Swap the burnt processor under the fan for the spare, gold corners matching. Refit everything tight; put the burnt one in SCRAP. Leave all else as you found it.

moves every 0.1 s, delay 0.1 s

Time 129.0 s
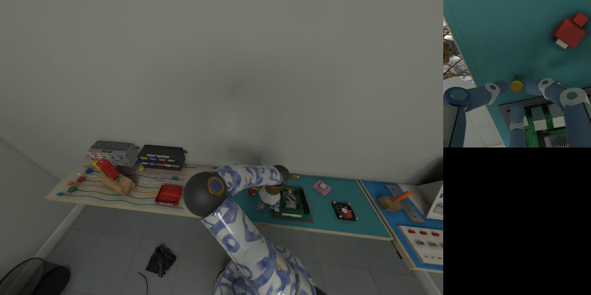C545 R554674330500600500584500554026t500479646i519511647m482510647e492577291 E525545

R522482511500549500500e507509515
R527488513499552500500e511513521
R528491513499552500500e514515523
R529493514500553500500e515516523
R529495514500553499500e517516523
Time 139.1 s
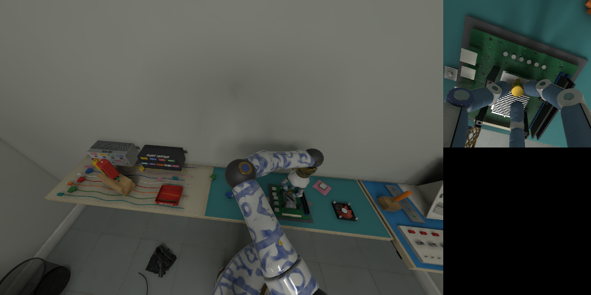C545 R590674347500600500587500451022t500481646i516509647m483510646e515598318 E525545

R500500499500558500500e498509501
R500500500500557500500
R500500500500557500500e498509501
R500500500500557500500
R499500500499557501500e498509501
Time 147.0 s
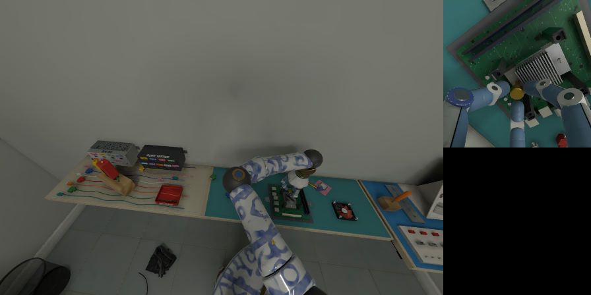C545 R590676347500600500407500464022t500481646i516509647m484509647e514608319 E525545

hold
hold
Rt500504500i496498500m504497500
hold
Rt500504500i496498500
Rt500502499i496498498m504498498
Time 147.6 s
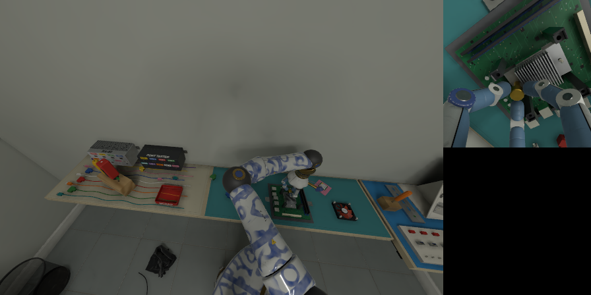C545 R590675347500600500407500463017t500483646i514508647m486508647e514608319 E525545

Rt500505497i492495495m507496495
Rt500508496i488493493m511494493
R500500500500487500500t500509496
R500499500500465500500e500499500
R500499499500450500500m511494494
R499499499501445500500i488492493m512496494e499495499
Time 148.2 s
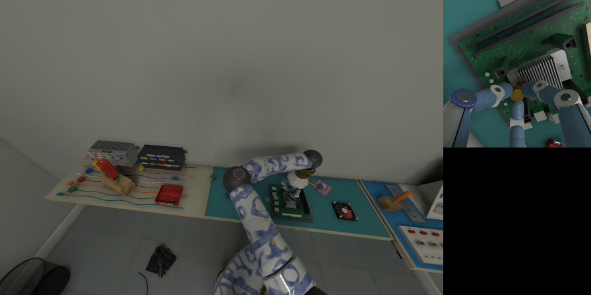C545 R590675347500600500425500434013t500485646i512509646m487503645e514607319 E525545

R499500499501444500500t500508496i489489492m513501495
R500500499500444499500t500507496i490490493m512501496e499496499
R501500499500444499500t500508496i489489492m513500495
R501499499500444500500e502495500
R501499499500444500500
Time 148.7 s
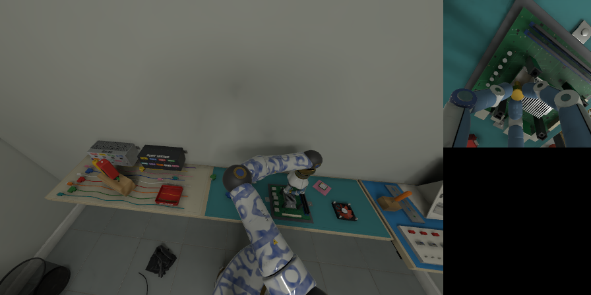C545 R590676347500600500520500402012t500485645i513508646m488505645e514604319 E525545

R501500500501444500500e500494499
R501500500501444500500e502496500
R501501501500444500500
R501500501500444500500e503493500
R501500501500444500500
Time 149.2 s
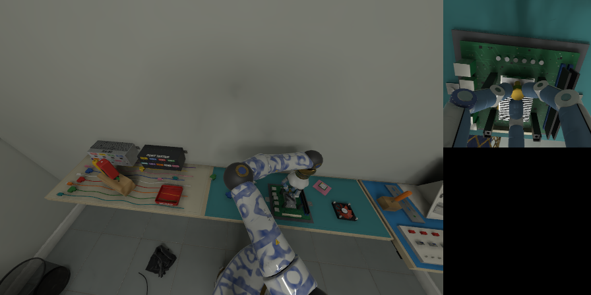C545 R590675347500600500595500469012t500485646i513508646m489505645e515601319 E525545

R500500501500444500500e502493499
R500500501501444500500i488489492m512500495e502494499
R500500501501445500500
R500500501500445500500e503491499
R499500501500444500500e502493499
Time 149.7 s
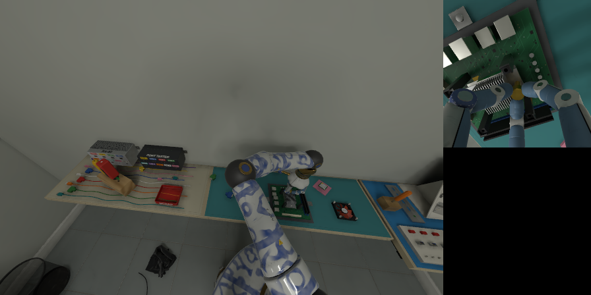C545 R590675347500600501581499559012t500485645i514507646m489506645e516597318 E525545

R499500501500444500500
R499500501500444500500e503490498
R499501501500444501500
R498500501500444501500m510497495e504490498
R498500500500444500500
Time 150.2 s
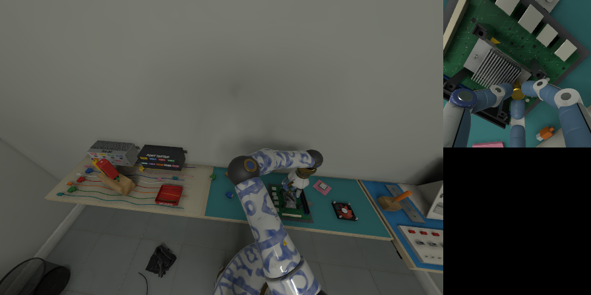C545 R590675348500600500489500599012t500485645i514507646m490507645e518591317 E525545

R498500500500457500500e501492498
R498500499500479500500
hold
Ri486492492
hold
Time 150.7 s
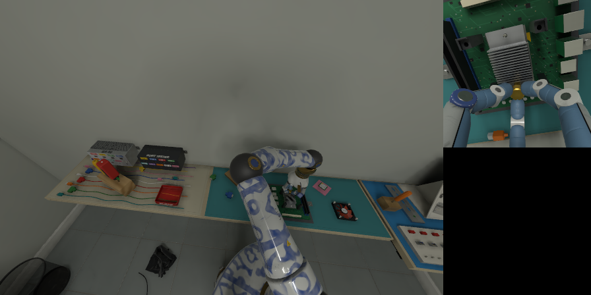C545 R590675348500600500433500575012t500485645i514506646m489507645e519588316 E525545

R499500499t500504498i493496496m505499498
Rt500499500i500499500m501500500
R499499499i501500500m499500500
Rt500498500i502500500m499501500
hold
Ri501500500
R500499500500513500500
R500498500500535500500t500501500e497507501
R500496500500550500500m501500499
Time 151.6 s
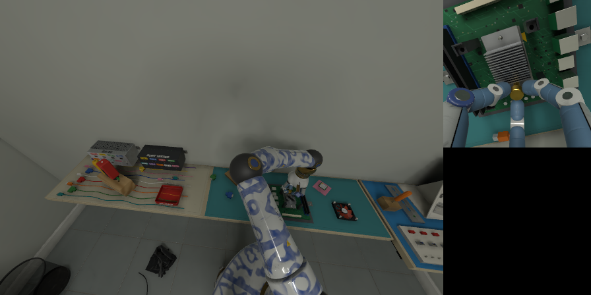C545 R590675348500600500446500584017t500483646i516507646m487508646e519588316 E525545

R500496499500555500500e496510502
R501497499500556500500e496512503
R501499500500556501500t500499500i501502500m497501500
R500499500500555501500t500498501m496501501e498510502
R500500500499555500500i501502500
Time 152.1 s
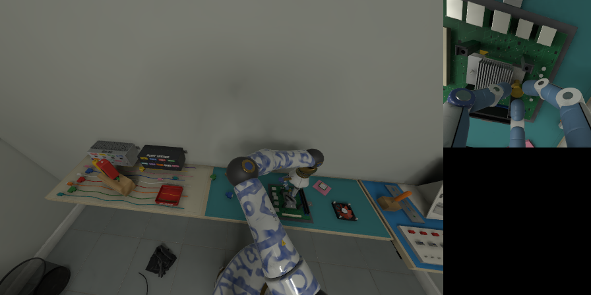C545 R590673347500600501554500584018t500483646i516508646m486509645e516595318 E525545

R500500499499556500500t500498501m498501501e497511502
R500500499500556500500i500501500
R500500499500556500500e498508501
R500499500500556500500e497510501
R500500500500556500500
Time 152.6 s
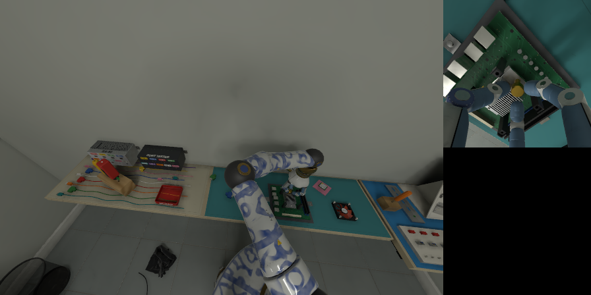C545 R590673347500600500600500505021t500481647i517509646m484509646e515598318 E525545

R500500500500555500500e499507501
R500500500500555500500e498509501
R499500500500556500500e498509501
R499500500500556500500
R500500500500555500500e500507501
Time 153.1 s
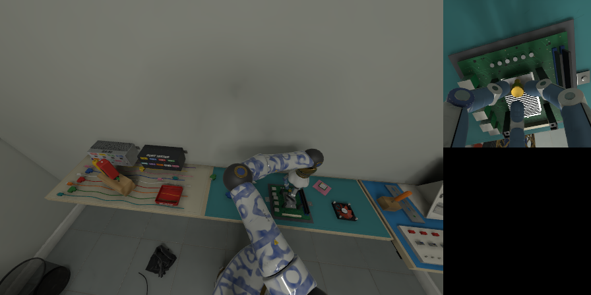C545 R590674347500600500545500410021t500481647i517509646m484509646e514604319 E525545

R500500500500555501500
R500500500500556501500e500507501
R500499500499556500500
R500499500499555500500e498505500
R500500500500555500500e500507501
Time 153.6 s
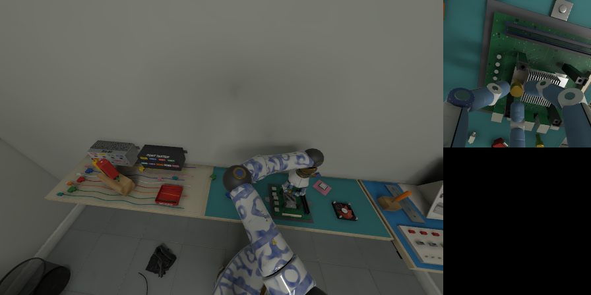C545 R590673347500600500454500411021t500481647i517509646m484509646e514606319 E525545

R500502500500556500500
R500504501499543500500e501505501
R500505501500521500500e501506501
R500504500
hold
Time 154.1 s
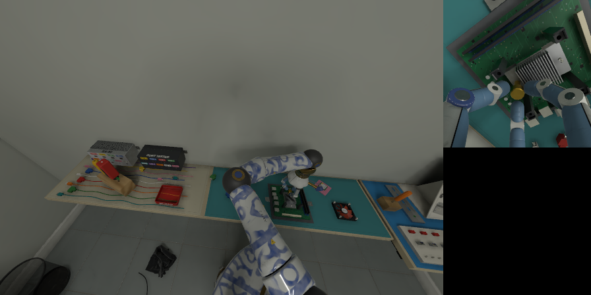C545 R590675347500600501407500464021t500481647i517509646m484509646e513609319 E525545

hold
R500500500
hold
Rt500505500i496498500m503498500
hold
Ri496498500m503498500
Rt500502498i497499498m502499498
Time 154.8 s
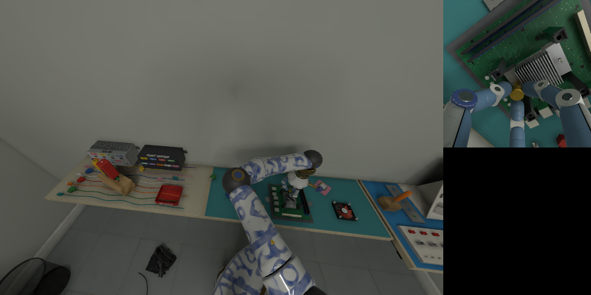C545 R590675347500600501407500463016t500484647i514508647m487508646e513609319 E525545

Rt500506496i493496495m507496496
Rt500510494i489493492m511494493
R500500500500487500500
R500499499500463500500t500508496i491494495m508495496e501497500
R500499499500447500500t500506498i493496497m505497498e501497500
R500499499500442500500t500507497i492494496m508499497e501496500
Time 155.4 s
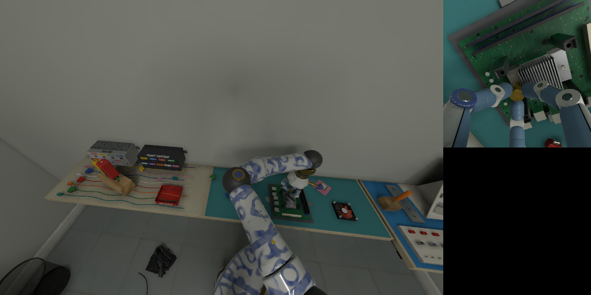C545 R590675347500600500426500433013t500485646i512509645m487503644e514608319 E525545

R500500499500442500500t500508496i491491494m510502496e501496500
R500500499501442499500t500510495i490490493m512500495e499496499
R500500499501441499500
R501500499500441500500t500509496e502494500
R501500499500442500500i489490493e501497500
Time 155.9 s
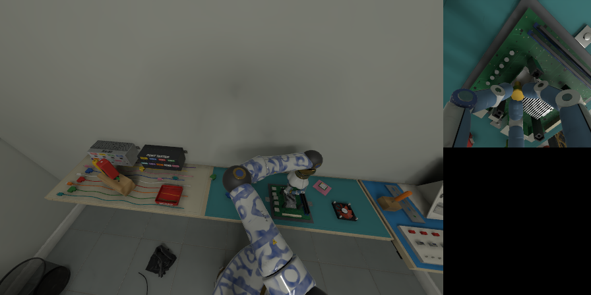C545 R590675347500600500527500404012t500486646i513508646m488505644e514605319 E525545

R501500500501442500500e501497500
R501500500501441500500
R501501501500441500500i492488494m511500496e503493500
R501500501500441500500e502495500
R501500501500441500500
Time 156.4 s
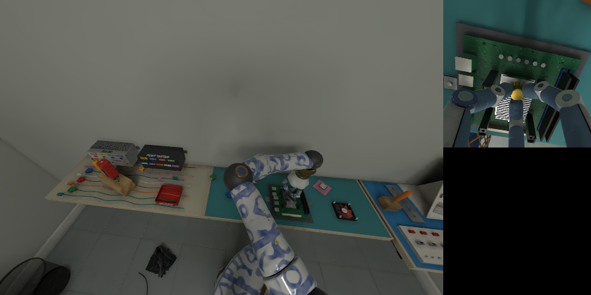C545 R590675347500600500598500480012t500485646i513508645m489506644e515602319 E525545

R500500501500441500500e501493499
R500500501501441500500
R500500501501442500500e502493499
R500500501500442500500i489490493m509497496
R499500501500441500500e502493499
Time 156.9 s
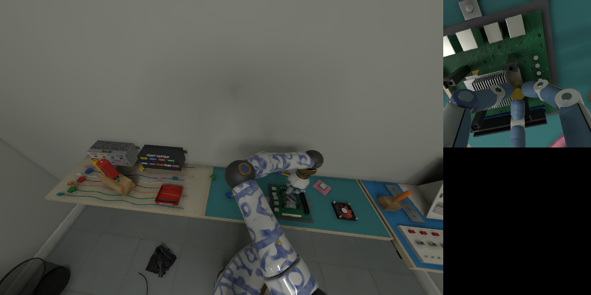C545 R590675347500600501570499572012t500485646i514507646m490507645e515599318 E525545

R499500501500441500500
R499501501500442500500e503491499
R498500500500442500500e503492499
R498501500500441500500
R498501500500441500500e502489497
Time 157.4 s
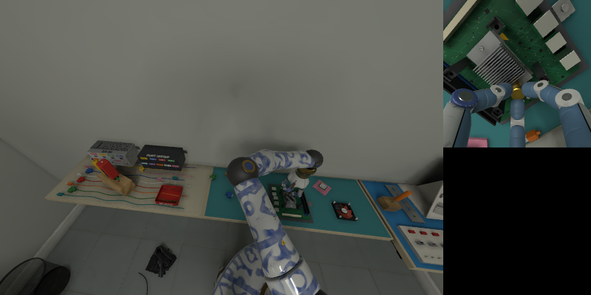C545 R590675348500600501468500595012t500485646i514507646m489507645e517594318 E525545

R499500499500455500500
R499500499500479500500
R499501499500494500500
hold
hold
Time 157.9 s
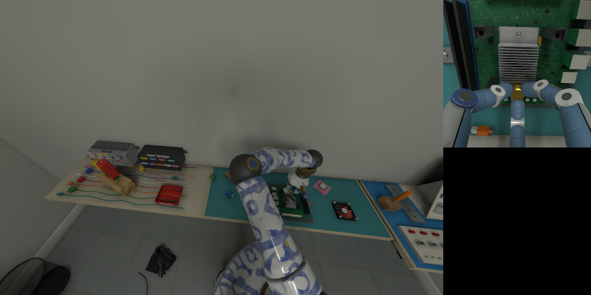C545 R590675348500600501417500556012t500485646i514507646m489507645e518589317 E525545

R499500499t500505498i494495497m504499498
Rt500501500i499500500m501500500
Rt500499500i501500500m499501500
R499500499t500498500i502501500m499501500
Rm499501500
hold
R500499499500514500500i500500499e498505501
R501497500500537500500i500499500
R501496500500553500500m501500499e497510502
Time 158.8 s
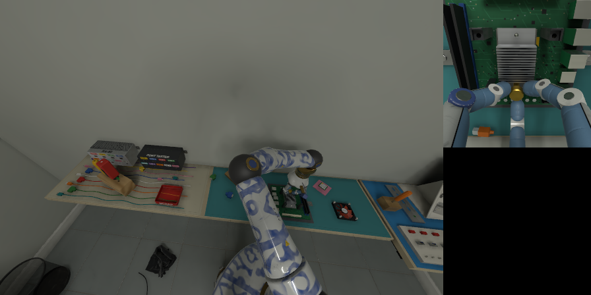C545 R590675347500600500427500569018t500483646i515508646m487509646e517591317 E525545

R501496500500558501500e496511502
R500497500499558501500t500499500i500501500m499500500e496511502
R500498500499558500500m497501501
R501500499499559500500i501502500e497510502
R501500499500559500500t500499500m497501501
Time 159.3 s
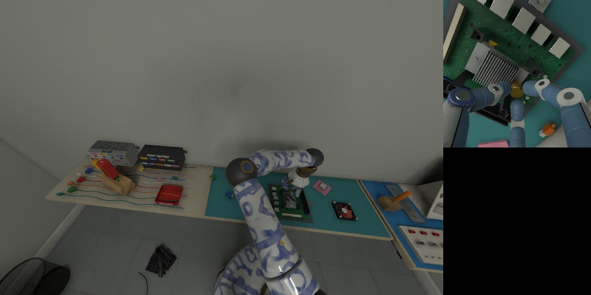C545 R590673347500600500516500599018t500482646i516508646m487509645e516595317 E525545

R500500500500558500500i501501501e499510502
R500499499500558500500
R500500499500558500500m499500501e498509501
R500500500500559500500e497510501
R500500500500559500500e498509501
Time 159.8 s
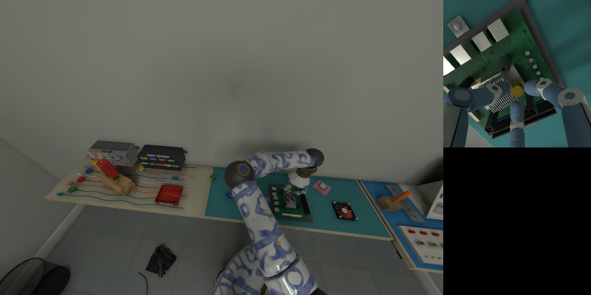C545 R590673347500600500598500519022t500481646i517509647m484509646e514601319 E525545

R500500499500558501500
R500500500500558500500e499507501
R500500500500558500500e498510501
R499500500500558500500
R499500500500559500500e498506500
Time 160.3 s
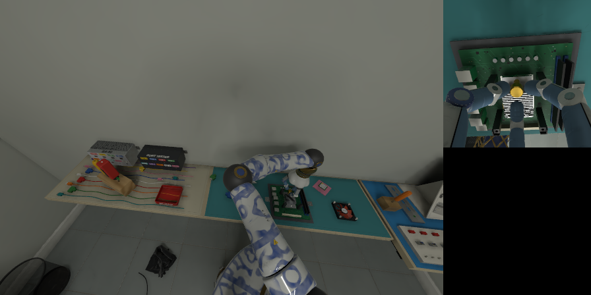C545 R590674347500600500570500428022t500481646i517509647m483509647e514605319 E525545

R500500500499559500500
R500500500499558500500e500507501
R500499500500558500500
R500499500500558500500e499504500
R500501500500558500500e501506501
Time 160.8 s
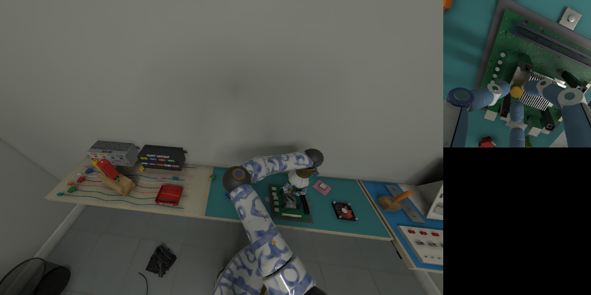C545 R590674347500600500467500406022t500481646i517509647m483509647e514607319 E525545

R500502501500558500500e500509501
R499503501500546500500
R500505500500522500500
hold
R500502500
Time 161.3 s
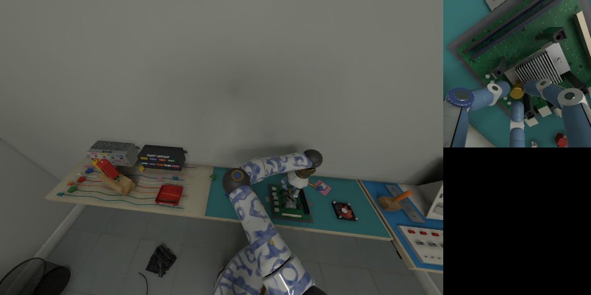C545 R590675347500600500407500463022t500481646i517509647m483509647e513610319 E525545

hold
hold
hold
Rt500504500i495498500m505498500
hold
Rt500504500m504498500
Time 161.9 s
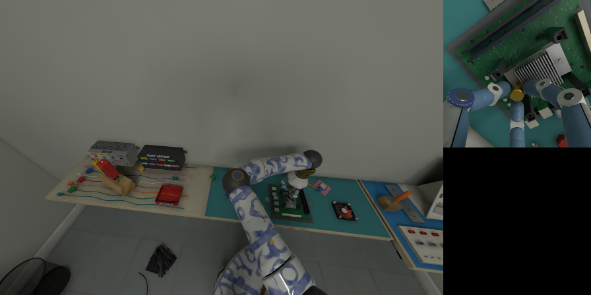C545 R590676347500600500407500463019t500483646i515509647m485509647e513611319 E525545

Rt500503499i496497498m504497498
Rt500506497i492495495m508495495
Rt500507496i490494494m510494494
R500500500500487500500m508495495
R500499500500464500500t500506497i492495495m507496496e501497500
R500499500500448500500e500500500
R500499499500443500500t500507497i492493495m510499496
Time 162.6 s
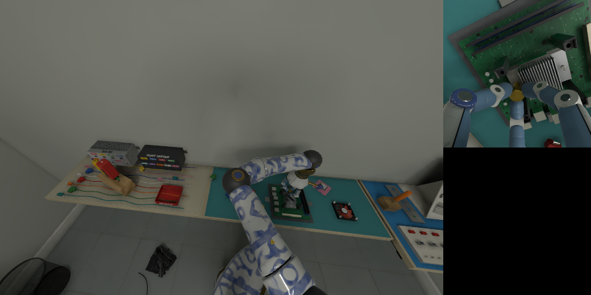C545 R590676347500600500419500441013t500485646i512508646m487505646e513610319 E525545

R500500499500442500500t500508496i491489493m512502495e501496500
R500500499501442500500t500506497i492490494m510502496
R501500499501442500500t500507496i491489493m511501495e501497500
R501499499501442499500t500508496i489488492m512500495
R501499500500442499500e501497500
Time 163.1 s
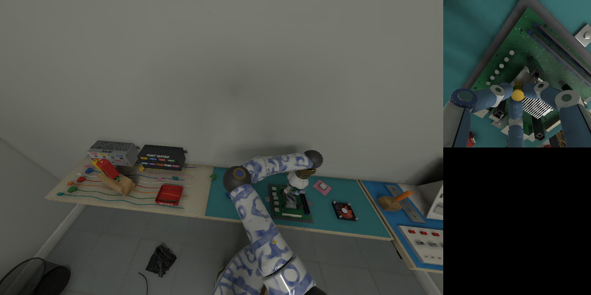C545 R590675347500600500525500403012t500485645i513509646m488505645e514607319 E525545

R501499500500442500500m513500495
R501500500501442500500i490487493e501496500
R501501500501442500500
R501499501500442500500e502495500
R501500501500442500500
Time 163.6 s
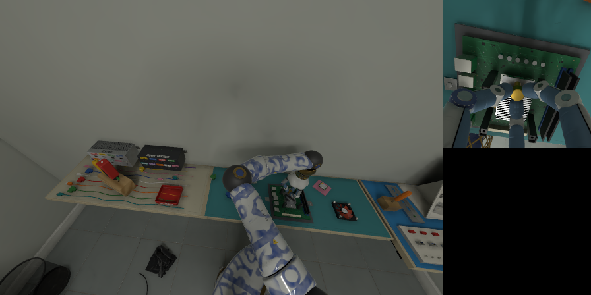C545 R590675347500600501598500478012t500485645i513508646m489506645e514605319 E525545

R500500502500441500500e502495500
R500500501500442500500
R500500501500442500500e503494500
R499500501501442500500i488489492m510499495
R499500501500442500500e502492499
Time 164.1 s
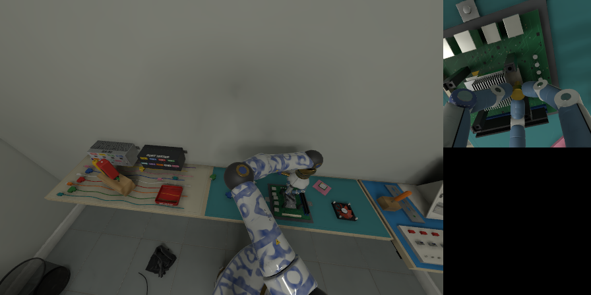C545 R590675347500600500564500577012t500485645i514507646m490507645e515600318 E525545

R499500501500442500500e503495500
R498501501500442500500
R499500500500442500500e503491499
R499499500500455501500
R499498500500478500500m509497496
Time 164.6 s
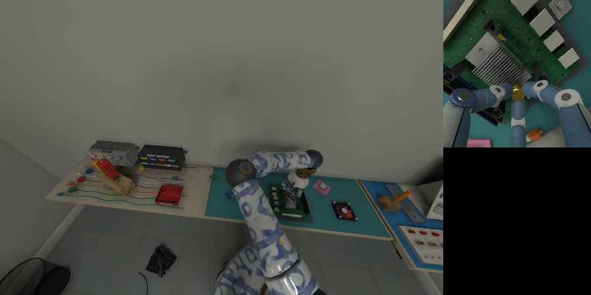C545 R590675348500600501472499596012t500486645i514507646m490508645e516597318 E525545

R499490500i486491492m507497497
R499480499e498493497
R502470499499505500500e500490497
R505462500499513500500e503485496
R512463500500519500500i485492491e511488500
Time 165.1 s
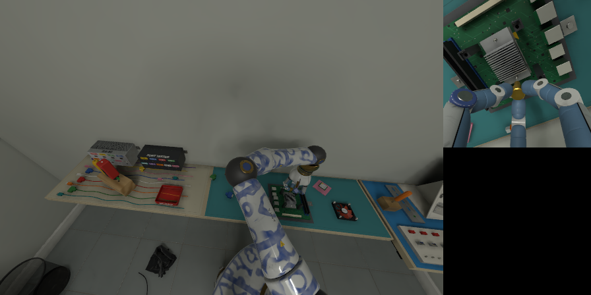C545 R590667347500600500456500590012t500486645i515506647m491508645e516592317 E525545

R522474499500522500500e518495505
R533489499500525500500e528502511
R542503500500529500500e537510515
R547515500500532500500t501508496m507496496e541517516
R547524499500534500500e542520514
